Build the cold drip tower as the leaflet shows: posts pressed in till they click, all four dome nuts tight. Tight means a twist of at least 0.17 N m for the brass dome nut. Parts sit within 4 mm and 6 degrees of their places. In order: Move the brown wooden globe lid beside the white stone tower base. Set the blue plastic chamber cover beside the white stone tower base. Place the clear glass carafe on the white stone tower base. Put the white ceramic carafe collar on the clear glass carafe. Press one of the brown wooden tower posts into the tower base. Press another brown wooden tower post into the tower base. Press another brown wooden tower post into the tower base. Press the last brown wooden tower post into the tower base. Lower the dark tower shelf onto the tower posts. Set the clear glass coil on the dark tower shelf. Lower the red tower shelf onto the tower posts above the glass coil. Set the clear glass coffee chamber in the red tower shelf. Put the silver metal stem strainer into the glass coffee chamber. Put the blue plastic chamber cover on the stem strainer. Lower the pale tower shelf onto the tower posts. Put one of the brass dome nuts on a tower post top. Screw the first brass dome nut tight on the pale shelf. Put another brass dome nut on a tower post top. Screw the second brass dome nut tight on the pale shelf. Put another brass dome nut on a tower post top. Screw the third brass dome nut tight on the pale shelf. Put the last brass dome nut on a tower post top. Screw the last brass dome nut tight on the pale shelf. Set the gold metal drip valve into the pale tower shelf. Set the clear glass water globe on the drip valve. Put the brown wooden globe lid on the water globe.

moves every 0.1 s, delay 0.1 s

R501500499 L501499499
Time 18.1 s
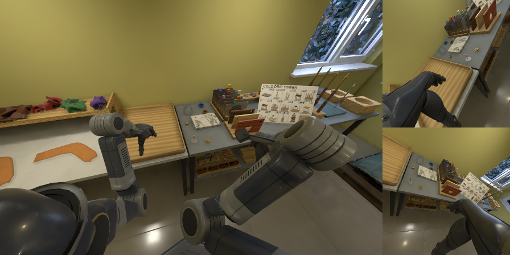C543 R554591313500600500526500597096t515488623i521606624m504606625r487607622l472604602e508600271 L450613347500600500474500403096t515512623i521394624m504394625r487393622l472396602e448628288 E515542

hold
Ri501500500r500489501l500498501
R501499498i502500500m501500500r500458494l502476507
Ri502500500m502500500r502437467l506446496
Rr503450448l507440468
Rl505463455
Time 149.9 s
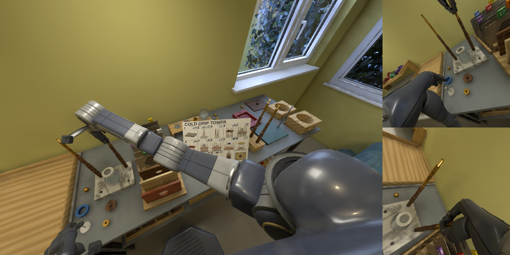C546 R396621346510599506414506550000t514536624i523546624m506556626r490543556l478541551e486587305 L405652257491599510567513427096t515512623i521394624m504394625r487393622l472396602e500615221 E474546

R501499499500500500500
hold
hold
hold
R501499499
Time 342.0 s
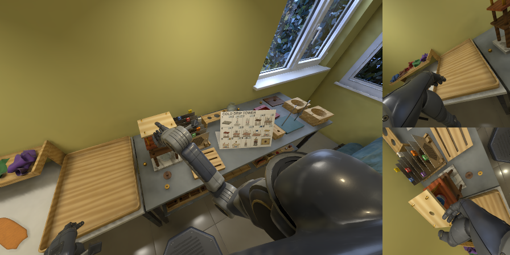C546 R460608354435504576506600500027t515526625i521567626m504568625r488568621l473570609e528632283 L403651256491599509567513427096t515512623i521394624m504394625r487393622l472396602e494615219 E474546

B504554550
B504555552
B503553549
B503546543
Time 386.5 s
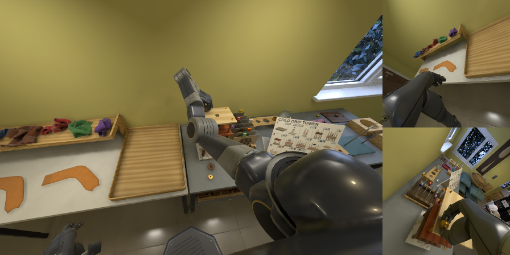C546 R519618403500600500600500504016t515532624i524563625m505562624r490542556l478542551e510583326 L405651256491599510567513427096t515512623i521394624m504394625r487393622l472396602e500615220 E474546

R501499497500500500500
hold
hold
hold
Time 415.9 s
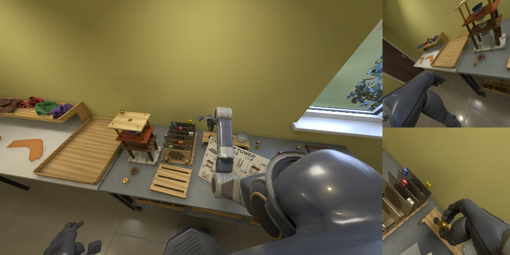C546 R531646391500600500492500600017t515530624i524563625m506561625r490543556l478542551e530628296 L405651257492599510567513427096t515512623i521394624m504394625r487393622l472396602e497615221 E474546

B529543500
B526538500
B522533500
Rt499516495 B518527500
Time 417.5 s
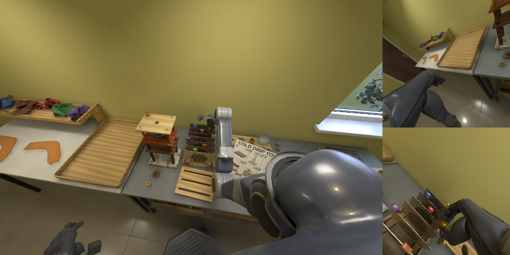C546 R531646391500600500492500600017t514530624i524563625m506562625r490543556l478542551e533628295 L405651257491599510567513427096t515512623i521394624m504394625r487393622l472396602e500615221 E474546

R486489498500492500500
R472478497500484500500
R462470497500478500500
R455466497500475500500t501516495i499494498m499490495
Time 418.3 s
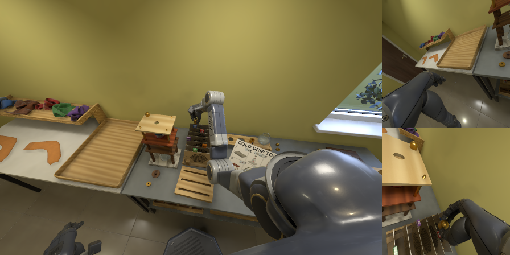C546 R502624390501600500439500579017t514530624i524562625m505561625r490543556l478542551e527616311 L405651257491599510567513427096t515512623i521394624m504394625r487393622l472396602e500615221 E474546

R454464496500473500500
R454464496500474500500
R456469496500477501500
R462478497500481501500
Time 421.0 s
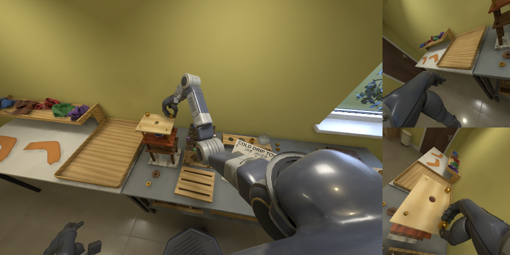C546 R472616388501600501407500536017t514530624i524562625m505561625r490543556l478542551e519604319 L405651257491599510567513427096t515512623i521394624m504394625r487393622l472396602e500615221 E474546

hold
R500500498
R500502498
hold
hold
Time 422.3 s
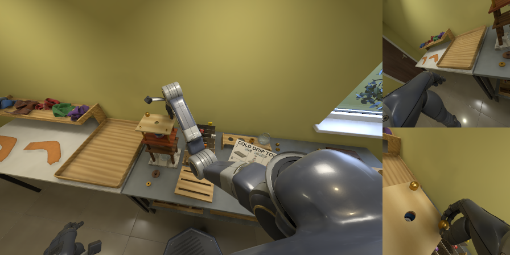C546 R472617388500600499497501600016t513531624i524562625m505561624r490543556l478542551e508609309 L405651257491599510567513427096t515512623i521394624m504394625r487393622l472396602e500615221 E474546

R499500499500550499500
R500500499501549499500
R500500499501545500500
R500500500500540500500
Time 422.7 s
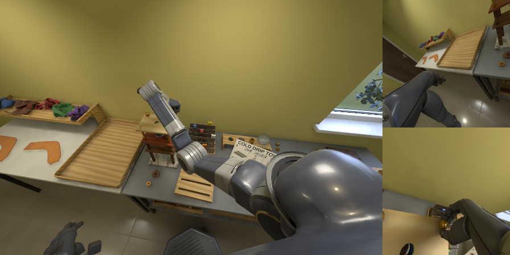C546 R472617388500600499565500576016t513531624i524562625m505561624r490543556l478542551e498596312 L405651257491599510567513427096t515512623i521394624m504394625r487393622l472396602e500615221 E474546

R500500500500532499500
R500500499500517499500
R500500499500505500500t504516495i499494498m500491497
hold
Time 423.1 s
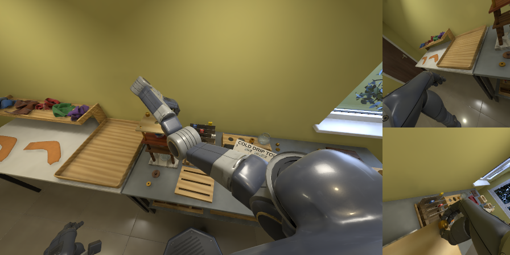C546 R472617388501600499589500546016t513531624i524562625m505561624r490543556l478542551e494585315 L405651257491599510567513427096t515512623i521394624m504394625r487393622l472396602e500615221 E474546

hold
R501499499
hold
hold
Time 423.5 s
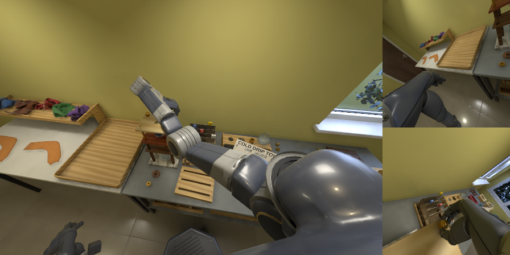C546 R472617388500600499589500546016t514531624i524563625m505561625r490543556l478542551e494585315 L405651257491599510567513427096t515512623i521394624m504394625r487393622l472396602e500615221 E474546

hold
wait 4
R500500499500498500500t502512496i499494498m500493497
R500500500500494500500t501505499i500498499m500497499
R500500500500482500500t500499500i500501500m500501500
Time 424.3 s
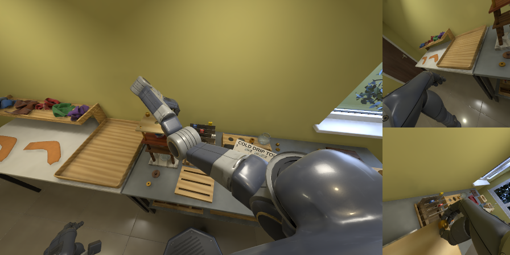C546 R472617388500600499587500550017t514530624i524563625m505561625r490543556l478542551e495587315 L405651257491599510567513427096t515512623i521394624m504394625r487393622l472396602e500615221 E474546

R500500500500470501500t500498500i500502500m500502500
R501500499500462501500t500497500i500503500m500503500
R501500499501456500500t500496500i500504500m500504500
R501500498501453500500t500495500i500505500m500507500r500499504l500500502
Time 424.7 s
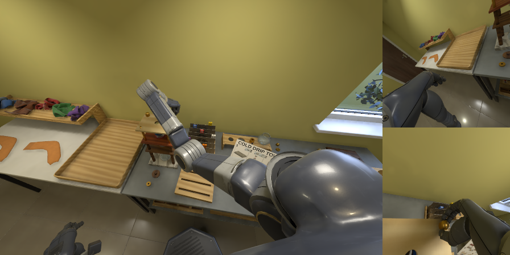C546 R472617388500600499547500588024t514527624i524566625m505565625r490543556l478542551e502603310 L405651257492599510567513427096t515512623i521394624m504394625r487393622l472396602e500615221 E474546

R502499498500452500500t501497500m501505500l501498505
R502499498500451500500r500497504l501497504
R502500499500452500500r500499505l500498504
R501500500500452501500r500499505l500500503
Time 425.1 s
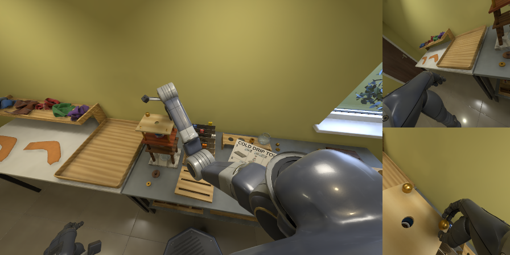C546 R472617388501600500475500597031t515524624i524570625m506570625r490540562l479539556e512611309 L405651257491599510567513427096t515512623i521394624m504394625r487393622l472396602e500615221 E474546

R500500500500452501500r500501503l500500503
R500500499500452500500r500500502
R500499499499451500500
R501499499499451501500l501500501
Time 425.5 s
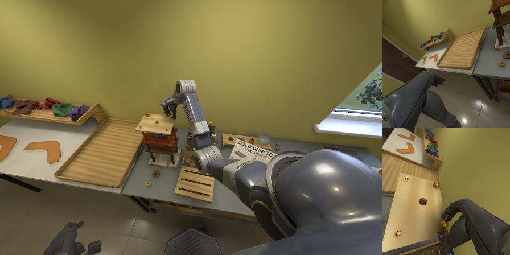C546 R472618388501600500416501554031t515523624i524570625m506570625r490540565l478539559e517607316 L405651257491599510567513427096t515512623i521394624m504394625r487393622l472396602e500615221 E474546

R501499499499452501500
R500499498499454500500
R500499498500459500500
R500499498500463501500
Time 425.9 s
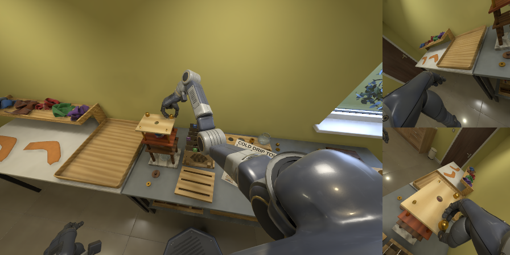C546 R472618388501600500401501488031t515523624i524570625m506570625r490540566l479539559e520592327 L405651257491599510567513427096t515512623i521394624m504394625r487393622l472396602e500615220 E474546

R501499498500475501500
R501498498500490500500
hold
hold
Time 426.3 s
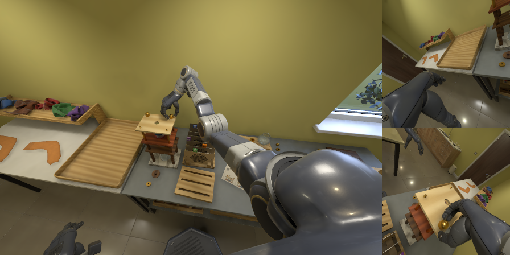C546 R472617388500600500406500466031t515523624i524570625m506570625r490540566l479539559e520583331 L405651256491599510567513427096t515512623i521394624m504394625r487393622l472396602e500615221 E474546

R500500498500502500500t500502500m500498500
R499500498500503500500t500505500i500491500m500495500
R499500498500504500500t500505500
R500499498501508500500t500505500i500496500m500495500
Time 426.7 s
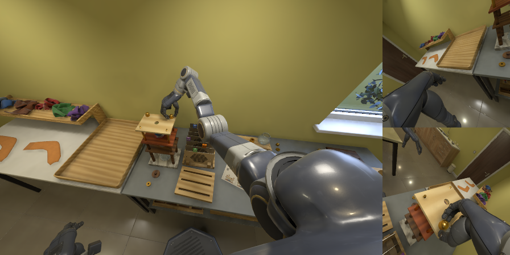C546 R472618388500600500405500470022t515527624i524563625m506566625r490540566l479539559e520585330 L405651257491599510567513427096t515512623i521394624m504394625r487393622l472396602e500615221 E474546

R500499499501521500500t500504500i500497500m500495500
R500500499500533500500t500505498i499497499m500498499
R501500498500541500500t501513496i498493498m500496498r500500498l500500498
R501499498500545500500t503521493i498489496m500492496r500500497
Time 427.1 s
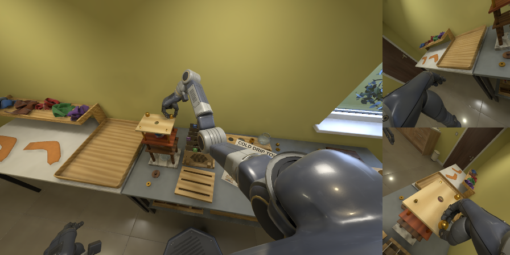C546 R472618388500600500401500515018t514530624i524563625m506562625r490540565l479539559e520600323 L405651257491599510567513427096t515512623i521394624m504394625r487393622l472396602e500615221 E474546

R500499498500547500500t505525491i498485495m500490495l500500497
R500499498500547500500t506526490i498484494m499489495r500500497
R499499498500547500500t506527489i497483494m499488495r500500497l501501498
R499499498500548500500t506526490r500500497l501501498
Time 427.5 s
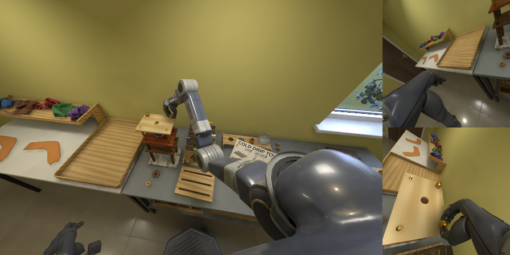C546 R472618388500600500436500577015t513532623i525562625m506560624r490540561l479540556e517611312 L405651257491599510567513427096t515512623i521394624m504394625r487393622l472396602e500615221 E474546

R499499498500548499500m500490496r500500497l500501498
R499499498500548499500t506524491i497485494m500491496l500500498
R499499498500548499500t506521493i497487496m500492497r500501497l500500498
R499499498500547499500t506519493i497488496m500493497l500501498
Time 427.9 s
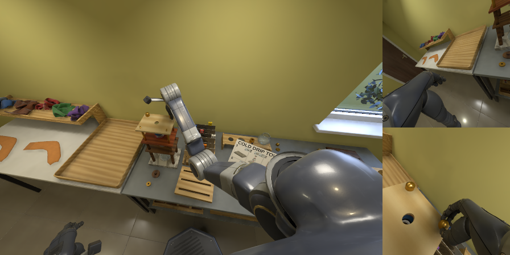C546 R472618388500600500504500600015t514531624i525562625m506560624r491540558l479540553e510610309 L405651257491599510567513427096t515512623i521394624m504394625r487393622l472396602e500615221 E474546

R499499499500547500500t506518494m500494498
R499499499499548500500t505517495m499495498r499501499l500501499
R499499499499546499500t505516495i498488496
R499499499499542499500i498489496r499501499
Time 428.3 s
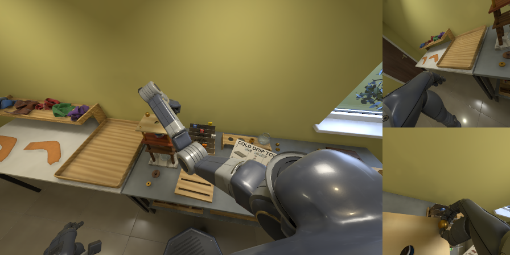C546 R472618388499600500569500573016t514531624i524562625m506560624r490542557l478542552e499598312 L405651257491599510567513427096t515512623i521394624m504394625r487393622l472396602e500615221 E474546

R500499499500535499500m500496498r500502499l500500499
R500499498500520499500t505517495i498488496m500495498
Rt506519494
Ri497487496m500494498
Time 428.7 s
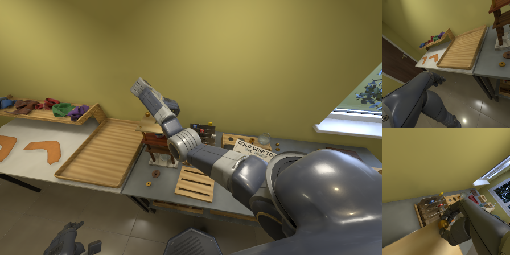C546 R472618388500600501589499546015t514531624i525562625m505560624r490543556l478542551e495587315 L405651257491599510567513427096t515512623i521394624m504394625r487393622l472396602e500615221 E474546

hold
Rt504512496i498491497m500496498
R500499499499498500500t500503499i500497499m500499499
R500499500499492500500t499499500i501501500m500501500
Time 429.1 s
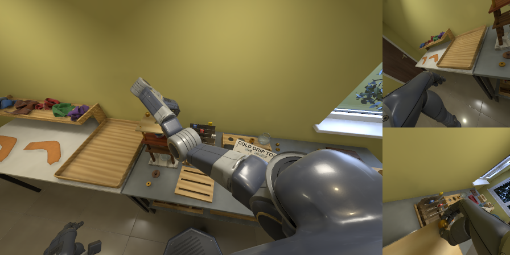C546 R472618388501600500588499547016t515531624i524563626m505560624r490543556l478542551e495587315 L405651257491599510567513427096t515512623i521394624m504394625r487393622l472396602e500615221 E474546

R500499500500478501500t499498500i501502500m500503500
R501499499500465501500t500497500i500503500m500504500
R501499498500457500500t500495500i500506500m500505500r500499501l500500501
R501499499500453500500t501495500m500506500r500498504l500499504
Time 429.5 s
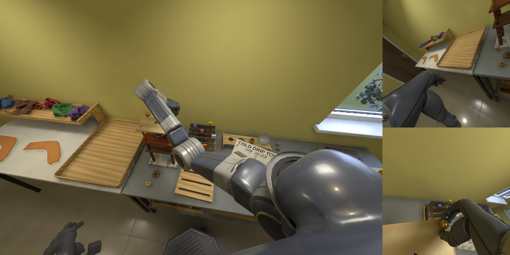C546 R472618388500600500556500583025t514527624i525567626m505565624r490543556l478542551e501602310 L405651257492599510567513427096t515512623i521394624m504394625r487393622l472396602e500615221 E474546

R502500499500452500500i499503500m501504501l501497504
R502500499500452500500r500498506l500499504
R501499500500452500500r500500504l500500502
R501499500500452500500r500500504l501500502
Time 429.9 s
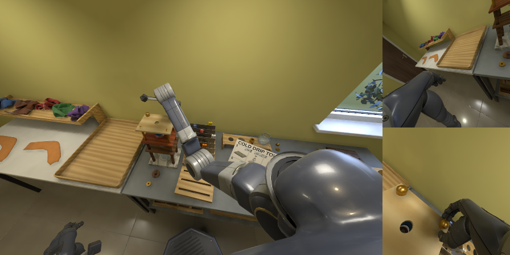C546 R472618388500600500486500599031t515523624i524570626m506569625r490541562l478540556e511611309 L405651257491599510567513427096t515512623i521394624m504394625r487393622l472396602e500615221 E474546

R501500500500452500500r500500502l501500502
R500500499500452501500m500501500r500500502
R500499499500452501500r500500502l500500502
R501499500500452500500
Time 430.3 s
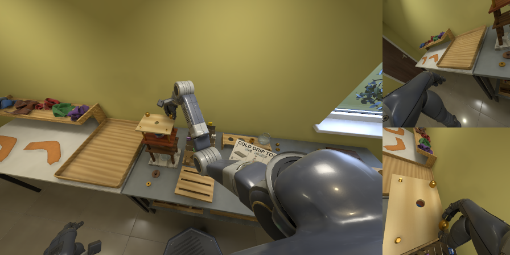C546 R472618388500600501423500564032t515523624i524570626m506570625r490541565l479540558e517609314 L405651257491599510567513427096t515512623i521394624m504394625r487393622l472396602e500615221 E474546

R501499499499451500500
R500499499499451500500l500499501
R500499499499456501500
R500499498499461501500
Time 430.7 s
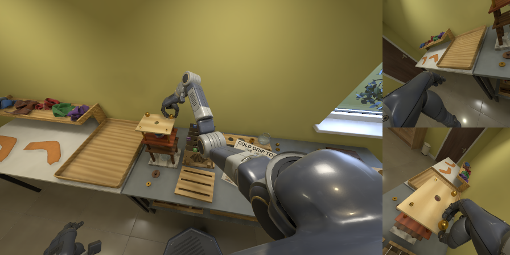C546 R472618388500600500400500497032t515523624i524570626m506570625r490541566l478539559e520595326 L405651257491599510567513427096t515512623i521394624m504394625r487393622l472396602e500615220 E474546

R500499497500467500500
R501498497500482500500
R501498498500495500500
hold
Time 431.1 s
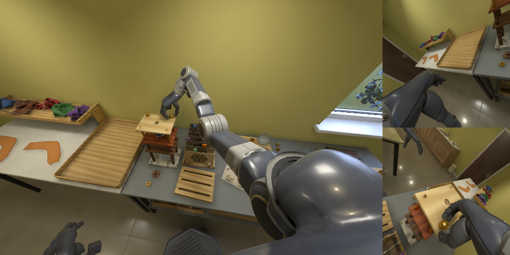C546 R472618388500600500406500467032t515523624i524570626m506570625r490541566l478539560e520583331 L405651256491599510567513427096t515512623i521394624m504394625r487393622l472396602e500615220 E474546

hold
Rt500504501i500494500m500495500
R499500498501502500500t500510501
R499500498501504500500t500504500i500494500m500495500
R500500498500508500500t500506500i500495500m500495500
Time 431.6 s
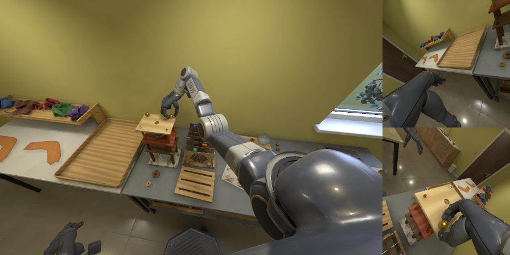C546 R472618388500600501405500469022t515528625i524565626m506566625r490541566l478539560e520585330 L405651256491599510567513427096t515512623i521394624m504394625r487393622l472396602e500615220 E474546

R500499499500521500500t501506498i500497499m500498499
R500499498500534500500t502518495i499492497m500494497r500500498l501501498
R500499498500541500500t504526490i498488495m499491495r500500497
R500499498500545500500l501501497e494535474
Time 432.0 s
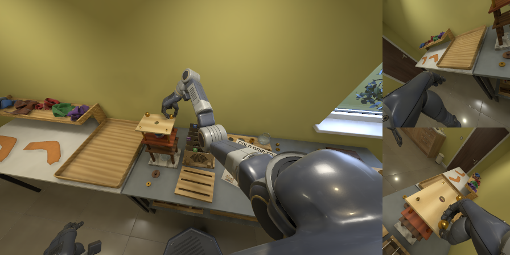C546 R472618388500600500400500507017t513531624i524563625m506563624r490541565l479539558e520600323 L405651256491599510567513427096t515512623i521394624m504394625r487393622l472396602e500615220 E474546

R500499498500547500500i497487496m500491497r500500497
R499499499500547500500t505524491i497486495m500491497r500500497l500500498
R499499499501547500500r500500497l500500498
R499499499501548500500r500500497l500500498
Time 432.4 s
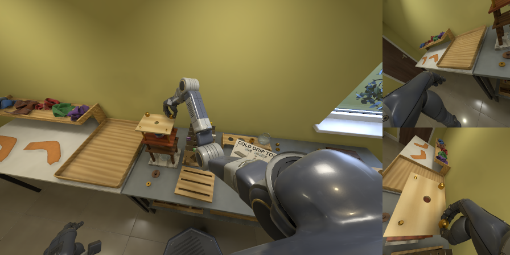C546 R472618388500600500429500570015t513532624i525563625m506562624r490541561l479540556e517611312 L405651257491599510567513427096t515512623i521394624m504394625r487393622l472396602e500615221 E474546

R499499499500548499500t505522492i497487496m500492497l500501498
R499499500500548499500t506521493i497488496m500493497r500501497l500501498
R499499500500548499500t506520493l500501498
R500499500500548499500t506519494i497489496m500494498l500501498
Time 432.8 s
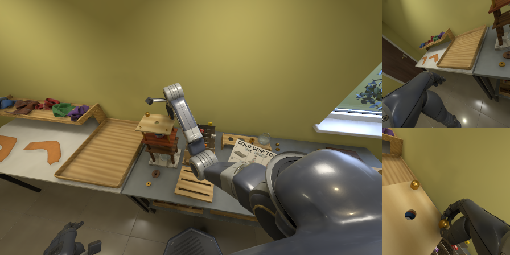C546 R472618388499600500494500600015t513532624i524562625m505561624r490541558l478541553e509610309 L405651257491599510567513427096t515512623i521394624m504394625r487393622l472396602e500615221 E474546

R500499500500548499500t505518494m501495498r499501498
R500499500500548499500
R500499500500546500500m501496498r500501499
R500499500500542500500i498490497
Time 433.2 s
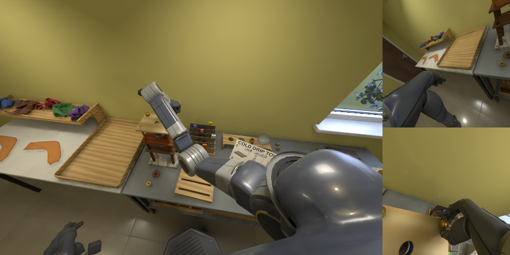C546 R472618388499600500562500578016t514531624i524562625m506562624r490542556l478542551e499598312 L405651257491599510567513427096t515512623i521394624m504394625r487393622l472396602e500615221 E474546

R500499499500535499500t505519494i498489497m500495498
R501498499500520499500
hold
hold
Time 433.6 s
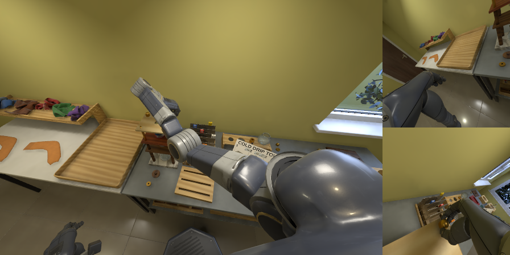C546 R472618388500600501589500546016t514532624i524563626m506562624r490543556l478542551e495587314 L405651257491599510567513427096t515512623i521394624m504394625r487393622l472396602e500615221 E474546

R502499499500498500500t505516495i498490496
R502499500500494500500t502508498i499495498m500498499
R501499500500481500500t499500500i500501500m500501500
R501499500500467500500t499499500i500502500m500502500
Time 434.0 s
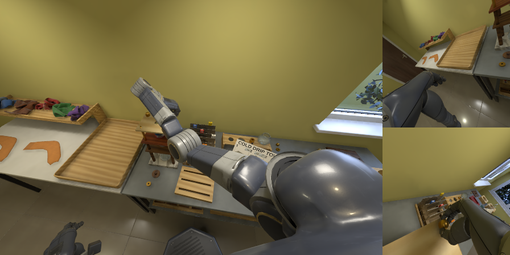C546 R472618388500600500585500553017t514531624i524563625m506562624r490543556l478542551e496592313 L405651257491599510567513427096t515512623i521394624m504394625r487393622l472396602e500615221 E474546

R502499500500458500500t500498499i500503500m500503500
R502500500500454500500t500497499i500504500m500504500
R501500499500452500500t501495499i500506500m500506500r500498502l500499501
R501500499500452500500t501494500m501504501r500498506l500499503
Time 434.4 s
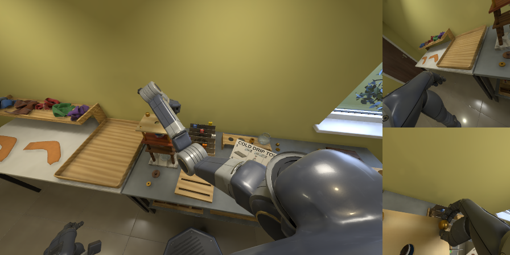C546 R472618388500600500535500594025t513527624i524567625m506567624r490542556l478542551e506608308 L405651257492599510567513427096t515512623i521394624m504394625r487393622l472396602e500615221 E474546

R501500499500452500500t501497501i499502500r500500505l500499503
R501499499500452500500r500500503l501498506
R501499499500451500500r500500502l500499503
R500500499500451500500l500500503
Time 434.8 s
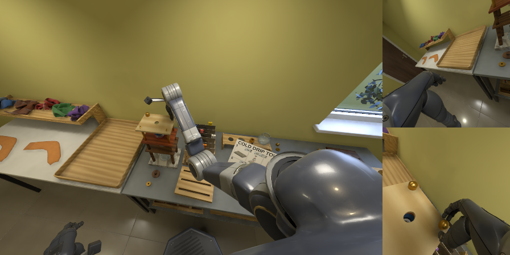C546 R472618388500600500463500593032t514523624i523570625m507570625r490541561l478539556e514612310 L405651257491599510567513427096t515512623i521394624m504394625r487393622l472396602e500615221 E474546

R500500499500452500500r500500502l500500502
R500499499499452500500t501500500r500500502
R500500499499451500500r500500502
R500500499499451501500r500500502l501500501
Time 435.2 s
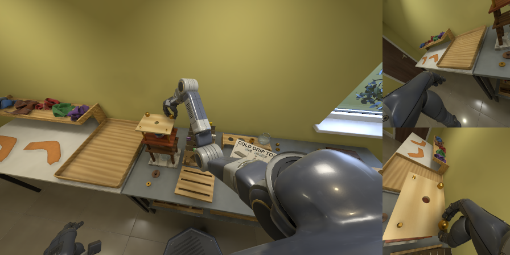C546 R472618388501600501410501543032t515523625i523570625m507570625r490541564l478539559e519604319 L405651257491599510567513427096t515512623i521394624m504394625r487393622l472396602e500615221 E474546

R500499498499455501500
R500498498500460500500
R500498498500465500500
R501499498500479500500
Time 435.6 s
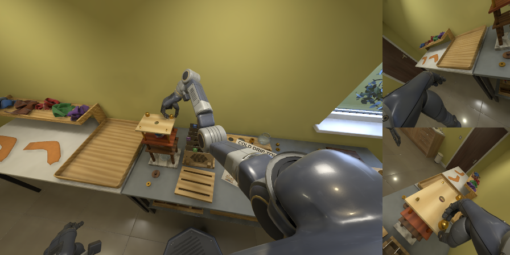C546 R472618388500600501402500479032t515523625i523570625m507570625r490541565l479539560e520586330 L405651257491599510567513427096t515512623i521394624m504394625r487393622l472396602e500615220 E474546

R501499497500492501500
hold
hold
hold
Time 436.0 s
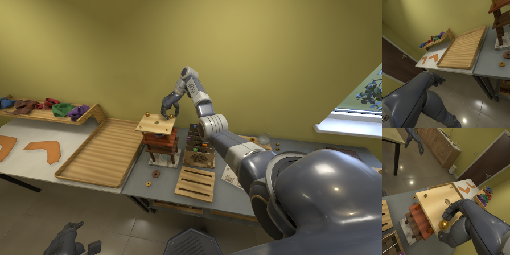C546 R472618388499600500406499466032t515523625i523570625m507570625r490541565l479539560e520584331 L405651256491599510567513427096t515512623i521394624m504394625r487393622l472396602e500615221 E474546

hold
hold
R499500498
hold
R500500498
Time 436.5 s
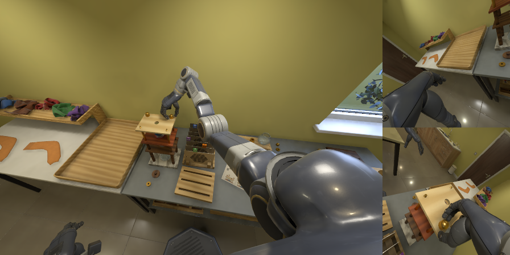C546 R472618388499600500406499466032t515523625i523570625m507570625r490541565l479539560e520584331 L405651257491599510567513427096t515512623i521394624m504394625r487393622l472396602e500615221 E474546

hold
hold
R500499499500502499500t500506500i500495500m500495500
R500499499500503499500
R501499498500504500500t500506500i500495500m500495500
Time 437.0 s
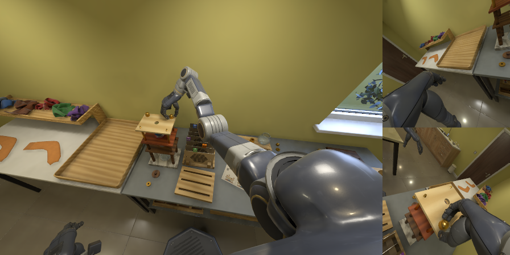C546 R472618388500600500405500468024t515528625i523567625m507566625r490541565l479539560e520584330 L405651257491599510567513427096t515512623i521394624m504394625r487393622l472396602e500615221 E474546

R501498498500508500500t500505500i500495500m500495500
R500499498500521500500t500502499i500499499m500499499
R500500498500533500500t501513496i499494498m499495498r500500499l500500499
R501499498500540500500t503524491i499490496m499491495r500500497l500500497
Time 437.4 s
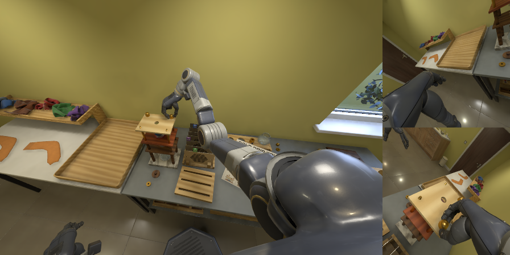C546 R472618388500600500400500499019t514530624i523564625m506564625r490541565l479539559e520596325 L405651256491599510567513427096t515512623i521394624m504394625r487393622l472396602e500615220 E474546

R500499498500545500500t504528489i498487496m499487495
R499499498501547500500t504527488i498486495m500487494r500500497l501500497
R499498499501548500500t505528488i497485495m500487494r499500497l501501498
R499499499500548500500l501501498
